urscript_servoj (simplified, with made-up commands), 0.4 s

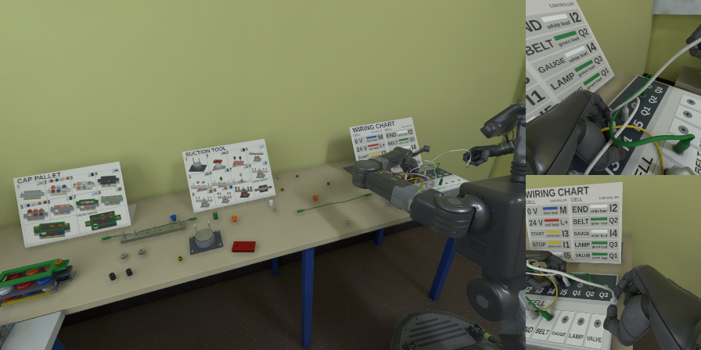R joints 93 87 -72 111 -75 46 -142, 509 -318 901, 5 64 -77, 100 -8 0, 2, tips 17 34 106, 18 56 108, 7 45 62, -10 43 56, -22 42 51. L joints 103 18 -92 84 87 -38 48, 575 -123 836, -24 -48 -84, -87 49 -4, 11, tips 18 -29 107, 17 -65 108, 6 -44 74, -10 -41 64, -22 -39 59. Torso joints 141. Base. Camera -426 847 1496, 88 -14 -46, -19 -98 -6
right: servoj([1.6249, 1.5209, -1.2651, 1.9442, -1.3124, 0.8092, -2.4761])
right: rq_move(250)
right: set_thumb([0.017, 0.034, 0.106])
right: set_index([0.018, 0.056, 0.108])
right: set_middle([0.007, 0.045, 0.062])
right: set_ring([-0.010, 0.043, 0.056])
right: set_little([-0.022, 0.042, 0.051])
left: servoj([1.7930, 0.3088, -1.6114, 1.4592, 1.5238, -0.6596, 0.8391])
left: rq_move(227)
left: set_thumb([0.018, -0.029, 0.107])
left: set_index([0.017, -0.065, 0.108])
left: set_middle([0.006, -0.044, 0.074])
left: set_ring([-0.010, -0.041, 0.064])
left: set_little([-0.022, -0.039, 0.059])
set_torso([0.141])
set_base([0.000, 0.000, 0.0000])

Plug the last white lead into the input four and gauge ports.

right: rq_move(255)
right: set_thumb([0.017, 0.037, 0.105])
right: set_index([0.020, 0.049, 0.105])
right: set_little([-0.021, 0.042, 0.051])
left: servoj([1.7983, 0.3104, -1.5866, 1.4489, 1.5671, -0.6833, 0.8181])
left: rq_move(236)
left: set_thumb([0.018, -0.032, 0.106])
left: set_index([0.018, -0.062, 0.107])
left: set_middle([0.006, -0.043, 0.073])
left: set_ring([-0.010, -0.041, 0.066])
left: set_little([-0.021, -0.040, 0.058])
set_base([0.000, 0.000, 0.0002])
